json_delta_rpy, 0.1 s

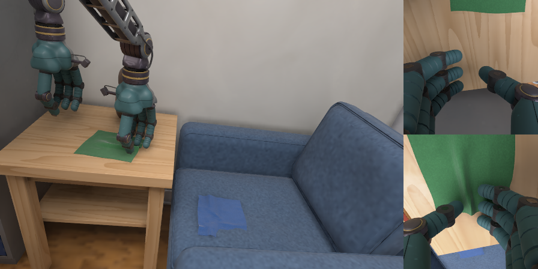R 387 588 629, 0 0 -100, 28 96 0, 30, tips 0 -30 232, 37 26 234, 0 28 234, -37 26 235. L 104 673 704, 0 0 -100, -16 -99 0, 32, tips 0 32 232, 37 -29 234, 0 -29 234, -37 -29 234. Camera 517 -210 1128, 12 87 -47, 99 -5 15

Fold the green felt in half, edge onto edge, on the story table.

{"right": {"grip": 0.11, "thumb": {"thumb_x": 0.0, "thumb_y": 1.7, "thumb_z": -0.1}, "index": {"index_x": 0.0, "index_y": -1.4, "index_z": 0.0}, "middle": {"middle_x": 0.0, "middle_y": -1.1, "middle_z": 0.0}, "ring": {"ring_x": 0.0, "ring_y": -1.4, "ring_z": 0.0}}}
